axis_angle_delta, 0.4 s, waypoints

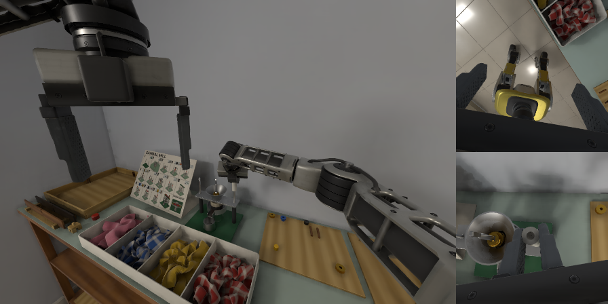R 681 -226 1079, 56 -26 -78, -42 -91 0, 18. L 340 31 1315, 0 0 -100, 0 -100 0, 110. Base. Camera 129 -28 1390, 91 -28 -30, -29 -96 0

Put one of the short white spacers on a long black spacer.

right position: 0.1 -0.1 -1.0; rotation: 0.16 -0.87 -0.47 0.1; gripper: 0.0
left position: 0.0 0.0 0.0
base: 0.0 0.0 0.0
